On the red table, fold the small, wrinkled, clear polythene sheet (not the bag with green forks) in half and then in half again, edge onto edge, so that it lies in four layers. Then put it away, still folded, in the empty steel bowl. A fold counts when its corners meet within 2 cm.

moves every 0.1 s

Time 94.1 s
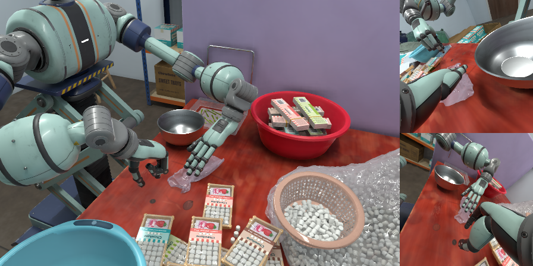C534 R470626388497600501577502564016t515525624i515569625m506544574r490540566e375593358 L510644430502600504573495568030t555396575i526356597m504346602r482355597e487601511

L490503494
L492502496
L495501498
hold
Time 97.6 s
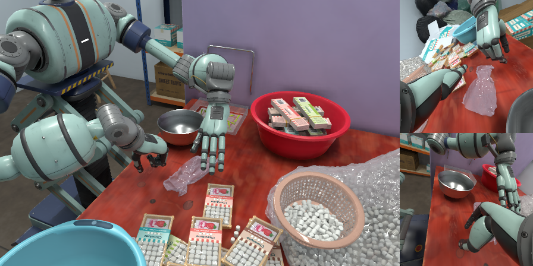C534 R466634410482598512583508556016t515525624i515569625m506544574r490540566e379599360 L508630421500600503508497600030t555396575i526356597m504346602r482355597e487606517

L501494498499482499500
L502494499499482500500
L502494499499482500500
L501495498499482500500
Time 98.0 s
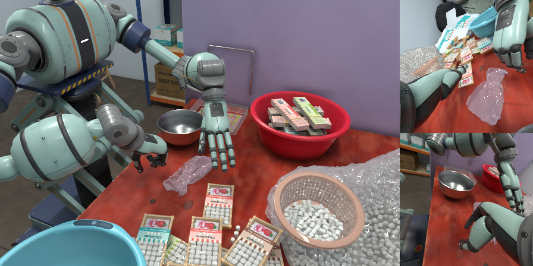C534 R466634410482598512583508556016t515525624i515569625m506544574r490540566e379599360 L509628419500600501480499598030t555396575i526356597m504346602r482355597e487608517

L500494497500483500500
L500494496500483499500
L500493496499482499500
L501494498499482500500
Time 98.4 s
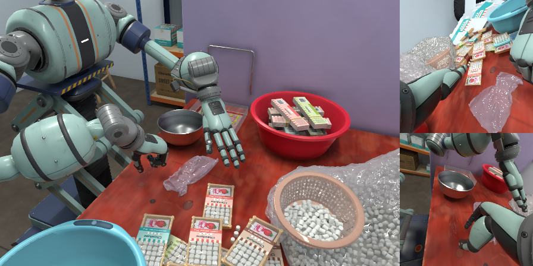C534 R466634410482598512583508556016t515525624i515569625m506544574r490540566e379599360 L509625417500600501455500589030t555396575i526356597m504346602r482355597e485608514

L501494498500482500500
L500493497500483499500
L500494497500484499500
L499496498499490499500
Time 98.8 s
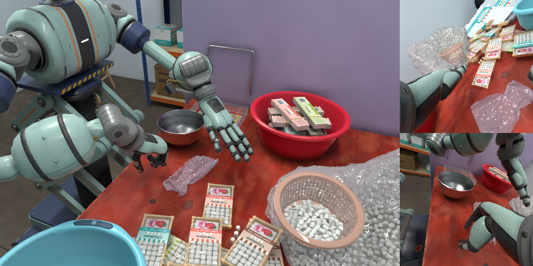C534 R466634410482598512583508556016t515525624i515569625m506544574r490540566e379599360 L510623416500600500434500575030t555396575i526356597m504346602r482355597e484607510

hold
L499499501500500500500
hold
Li500500499
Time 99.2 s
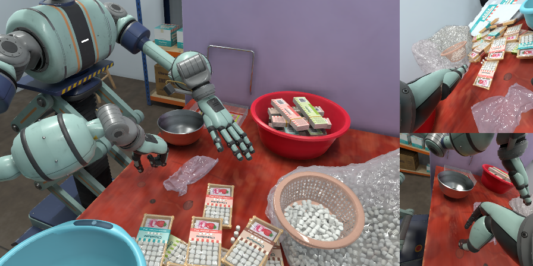C534 R466634410482598512583508556016t515525624i515569625m506544574r490540566e379599360 L510623416500600499431501573030t555396575i526356597m504346602r482355597e484607510

Lt510508504i498504504m500506506r500501502
Lt523532520i494515515m499544523r501521516
Lt515562537i491528522m500590510r504573519
Lt480584545i492530520m502594470r507598483
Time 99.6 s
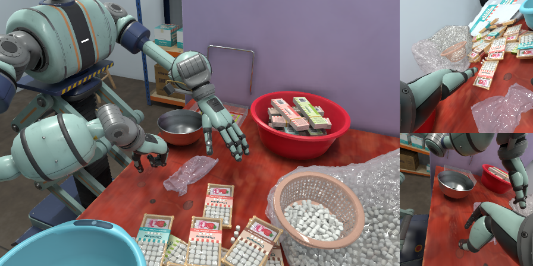C534 R466634410482598512583508556016t515525624i515569625m506544574r490540566e379599360 L510623416500600499432501573027t577427595i520372612m504398625r484387617e484607510

Lt445581530i495522512m502559453r506573454
Lt451554511r504529456
Lt468528499
Lt488512497m501501494r500501493
